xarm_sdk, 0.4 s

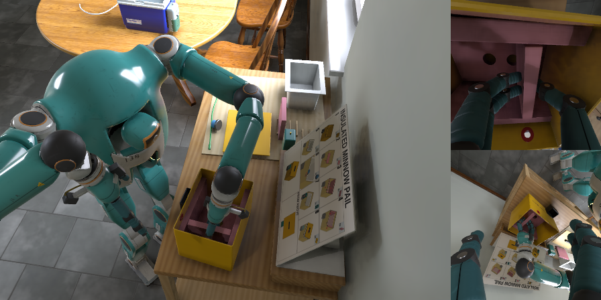R 404 -206 1223, 11 29 -95, -94 35 0, 126, tips 0 -75 146, 12 74 147, -12 74 147. L 474 -27 946, -11 -17 -98, 44 -89 10, 13, tips 0 18 146, 12 -13 145, -12 -12 145. Base. Camera 856 -391 1942, -43 47 -77, 74 67 0
right.set_servo_cartesian([403.7, -206.4, 1223.3, -179.9, 18.2, -110.2])
right.set_gripper_position(850)
right.move_thumb(0.0, -74.9, 145.6)
right.move_index(11.5, 73.6, 146.7)
right.move_middle(-11.5, 73.6, 146.7)
left.set_servo_cartesian([474.0, -27.1, 945.6, 174.0, 10.1, 25.1])
left.set_gripper_position(85)
left.move_thumb(0.0, 17.6, 145.9)
left.move_index(11.5, -12.7, 145.0)
left.move_middle(-11.5, -11.7, 145.0)
base.move(0.0, 0.0, 0.0)

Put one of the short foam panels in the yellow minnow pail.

right.set_servo_cartesian([403.8, -206.5, 1223.1, -179.9, 18.2, -110.2])
left.set_servo_cartesian([474.2, -27.1, 942.2, 174.0, 10.1, 25.1])
left.set_gripper_position(0)
left.move_thumb(0.0, 0.2, 138.8)
left.move_index(11.5, 4.0, 136.6)
left.move_middle(-11.5, 3.0, 138.4)
base.move(-0.1, 0.0, 0.0)
